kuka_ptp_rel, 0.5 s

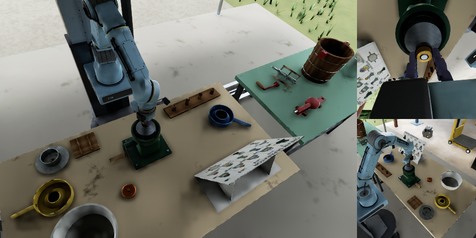R joints 8 28 13 103 -23 58 64, 554 14 237, 0 0 -100, -95 -33 0, 29. Torso joints 455. Base. Camera 1032 -191 973, -48 36 -80, 50 86 9

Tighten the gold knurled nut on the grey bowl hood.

PTP_REL {A1 -8.56, A2 -1.03, A3 -13.79, A4 1.03, A5 8.66, A6 -0.94, A7 49.04}
GRIP(14.8)
